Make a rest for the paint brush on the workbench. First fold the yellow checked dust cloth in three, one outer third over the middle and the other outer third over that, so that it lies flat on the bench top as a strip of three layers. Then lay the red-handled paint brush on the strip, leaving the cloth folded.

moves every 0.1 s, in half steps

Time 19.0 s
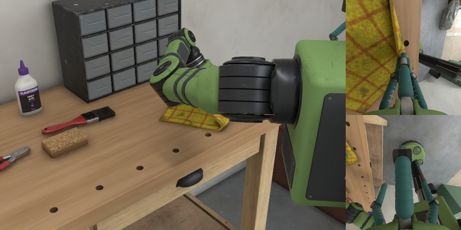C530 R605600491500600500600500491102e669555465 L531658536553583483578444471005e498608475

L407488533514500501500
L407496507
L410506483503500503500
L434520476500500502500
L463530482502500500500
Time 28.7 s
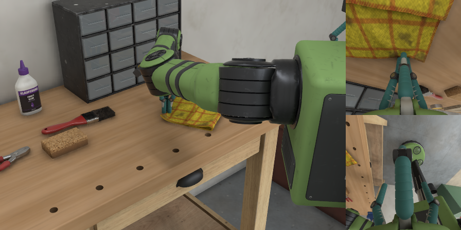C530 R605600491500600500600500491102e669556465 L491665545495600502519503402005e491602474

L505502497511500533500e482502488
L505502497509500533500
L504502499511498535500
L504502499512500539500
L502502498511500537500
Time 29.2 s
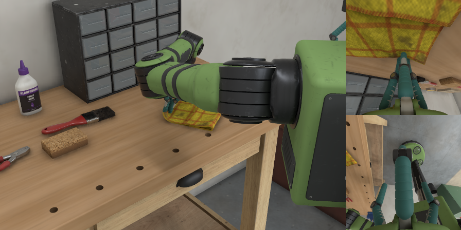C530 R605600491500600500600500491102e669555465 L492664544469595511517517403005e488602472

L504502499508500528500
L510494500506500520500
L518486500503500513500
L537476500503500513500
L553470501505500515500
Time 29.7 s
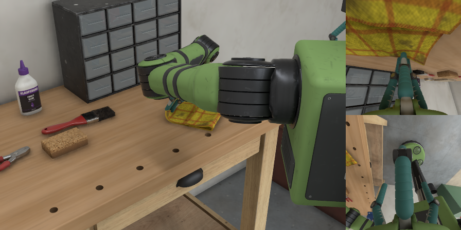C530 R605600491500600500600500491102e669555465 L495663544456588515514523404005e490603473

L566472500505500515500
L567478500505500513500
L549486500
L529494500501500506500
hold
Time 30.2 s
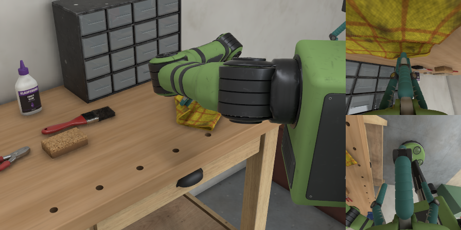C530 R605600491500600500600500491102e669555465 L506658544449584518512527405005e496603476

hold
hold
hold
hold
L538488496502500502500
L576478489503500507500
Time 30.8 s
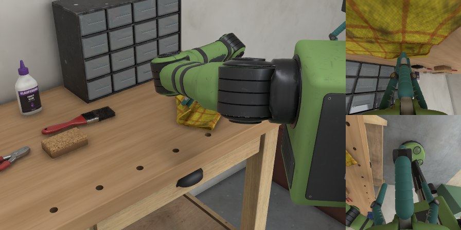C530 R605600491500600500600500491102e669555465 L508658544448584518512527405005e497603476

L616470475
L627474461
L609486439
L579502427e514508503
L544524438e497502497
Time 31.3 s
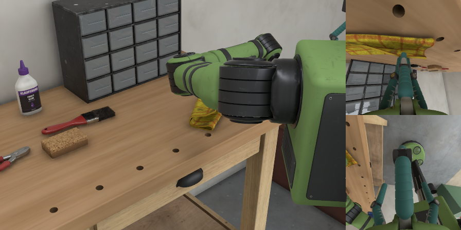C530 R605600491500600500600501491102e669555465 L529654534446582519510529405005e505605479

L518536463
L505532485
L501522496
hold
hold
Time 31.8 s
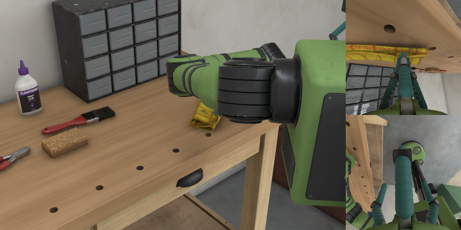C530 R605600491500600500600500491102e669555465 L530659531446582519511529405005e505605479

hold
hold
hold
L500494500500500500515
L500490500500500500527
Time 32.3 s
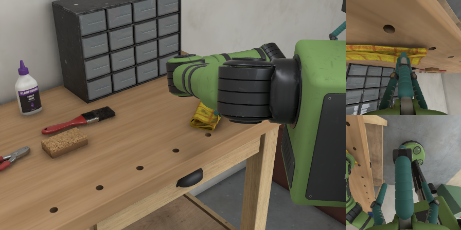C530 R605600491500600500600500491102e669555465 L530659531446582518511528405011e505605479

L504480499
L511474496500500498500e500478508
L514462493497498487500e486464507
L508454491493498476503e465452501
L478454489493496474500e442444492
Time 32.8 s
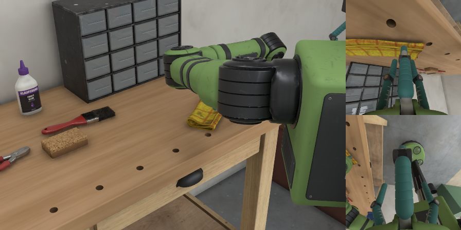C530 R605600491500600500600500491102e669555465 L532653530452586517513526404035e503601480

L441462488497492477503e423450478
L402472488501490484500e404460459
L374476486503488484504
L360476487503486486500
L354476485505486487503
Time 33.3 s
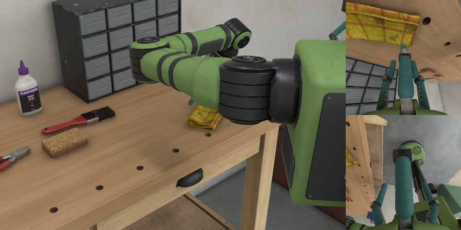C530 R605600491500600500600501491102e669555465 L511647528461591514523525406045e485593472

L352476485505486487500
L352476485505486487503
L352474485505486487500
L352474485505486487500
L351472487505486487503
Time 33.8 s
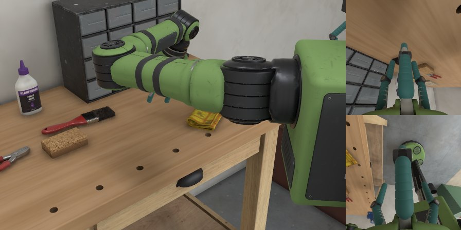C530 R605600491500600500600501491102e669555465 L482642525469594514534525409051e468589457

L351472487505484487504
L351472487505484487500
L352472485505484487500
L352472485505486487500
L351472487504486489503
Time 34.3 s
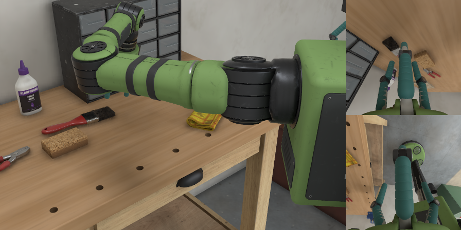C530 R605600491500600500600501491102e669555465 L453637523477596513546523414055e461585446

L351472487506486489500
L353470487506486489500e500484502
L358472486506486489500e508484520
L366472488504488489500e521480543
L386478490504490491500
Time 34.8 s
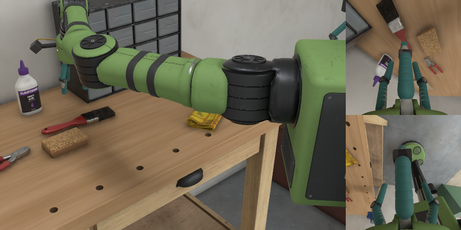C530 R605600491500600500600500491102e669555465 L424631520484598515555522420056e461583447

L408482493504492493503
L444488494
L472494498500496500500
hold
L496498501
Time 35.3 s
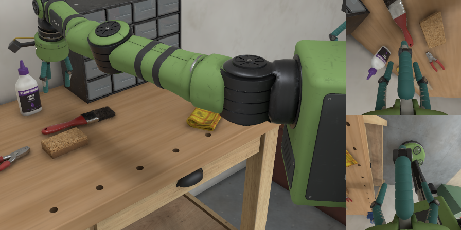C530 R605600491500600500600500491102e669555465 L415629520486598516559521422059e468579457

hold
L500500500500500500500
hold
hold
L500500500
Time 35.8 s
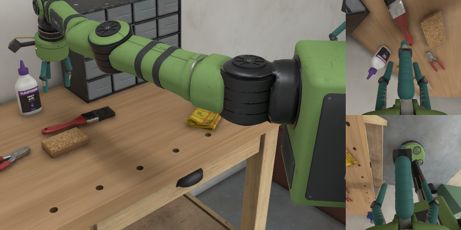C530 R605600491500600500600500491102e669555465 L415629520486598515559521422059e468579457

hold
hold
hold
hold
R500508500e500502498 L500508500e498508498
R500522500e500516498 L500522500e498522498
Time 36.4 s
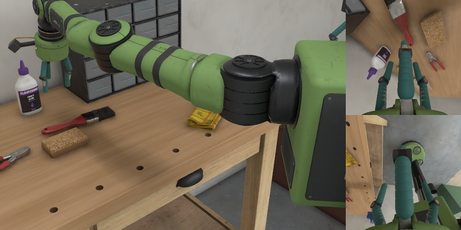C530 R605600491500600500600500491102e669556465 L415629520486598516559521422059e468579458

R500540500e500534498 L500540500e498540498
R500558500e502552500 L500558500e498554498
R500566500e502560500 L500566500e498560498
R500566500e502562500 L500566500e498562498
R500562500e500562500 L500564500e498562498
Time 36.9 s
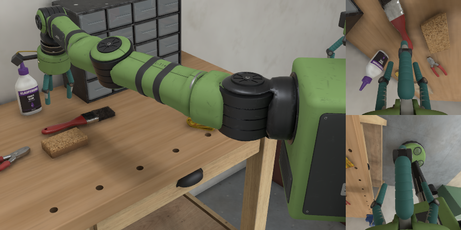C530 R605611491500600500600500491102e669565465 L415640520486598515559521422059e468589457

R500562500e500562500 L500562500e498562500
R500560500e500562500 L500560500e500562500
R500560500e500560500 L500558500e500560500
R500552500e498556500 L500552500e500556500
R500538500e498544500 L500538500e502544502
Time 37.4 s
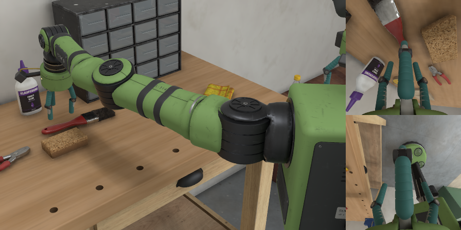C530 R605621491500600500600500491102e669577465 L415650520486598516559521422059e468601457

hold
hold
hold
hold
hold
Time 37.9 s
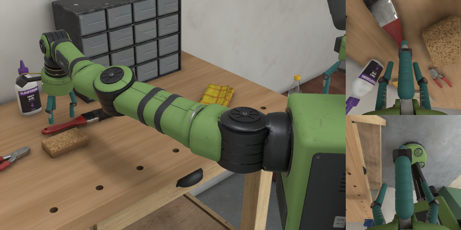C530 R605625491500600500600500491102e669580465 L415654520486598516559521422059e468604457

L498528500
L498554498
L498572498
L498570498
L498550500
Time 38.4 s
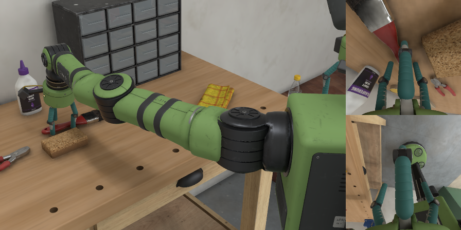C530 R605625491500600500600500491102e669580465 L415664519486598515559521422059e468608457

hold
hold
L498512500498500502497
L496512499
hold
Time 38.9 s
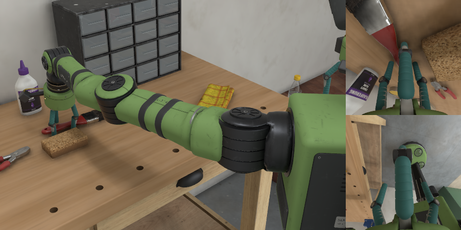C530 R606625491499600500600501491102e669580465 L415665519487598516559521422056e468609457

L496512499500500502489
hold
hold
L490514500497500503480
hold
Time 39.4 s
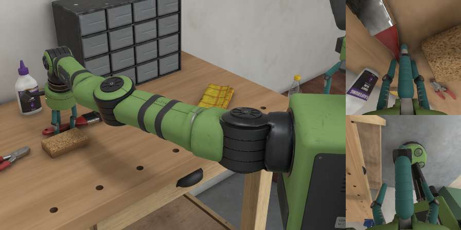C530 R606625491499600500600501491102e669580465 L416665519487598517559521422041e467609456

L488514499
hold
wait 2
L490512498
L490502498
L490488498
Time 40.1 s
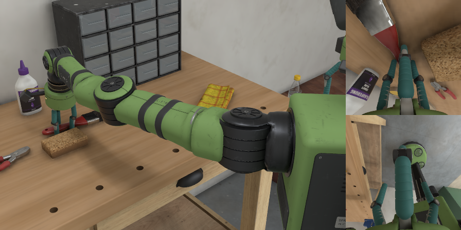C530 R606625491499600500600501491102e669580465 L416665519487598517558521422040e467609456

L490462498
L496438499
L500438500
hold
hold
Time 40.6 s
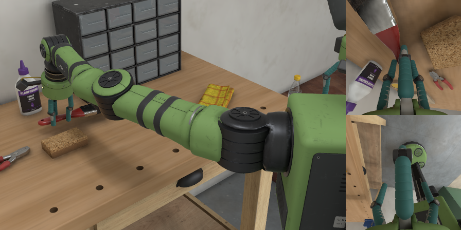C530 R605625491500600500600500491102e669580465 L415656519486598516558521422039e467605457

hold
R498500502
hold
L516494503500498500500
L540486506500492500500
